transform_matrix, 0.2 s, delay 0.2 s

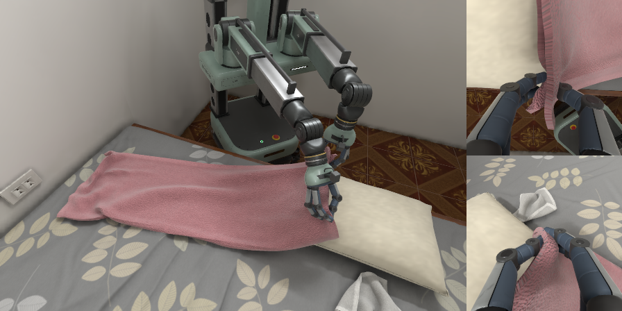R 872 -227 186, 72 -4 -69, -5 -100 -1, 0, tips 0 -3 144, 12 6 148, -12 19 143. L 715 -107 190, 11 -11 -99, -70 -71 0, 6, tips 0 17 144, 12 -2 147, -12 -12 142. Camera 1068 -612 775, -63 28 -73, 39 92 1
right matrix: 0.688 -0.053 0.724 0.872 -0.041 -0.999 -0.035 -0.227 0.725 -0.005 -0.689 0.186; gripper: 0.000; thumb: 0.000 -0.003 0.144; index: 0.012 0.006 0.148; middle: -0.012 0.019 0.143
left matrix: 0.704 -0.702 0.110 0.715 -0.694 -0.712 -0.106 -0.107 0.153 -0.002 -0.988 0.190; gripper: 0.006; thumb: 0.000 0.017 0.144; index: 0.012 -0.002 0.147; middle: -0.012 -0.012 0.142

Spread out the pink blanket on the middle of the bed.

right matrix: 0.568 -0.097 0.817 0.871 -0.101 -0.994 -0.048 -0.270 0.817 -0.055 -0.575 0.278; thumb: 0.000 0.020 0.129; index: 0.012 -0.022 0.132; middle: -0.012 0.015 0.142
left matrix: 0.699 -0.663 0.268 0.719 -0.623 -0.749 -0.227 -0.139 0.351 -0.008 -0.936 0.281; gripper: 0.000; thumb: 0.000 -0.008 0.132; index: 0.012 0.021 0.134; middle: -0.012 -0.006 0.140
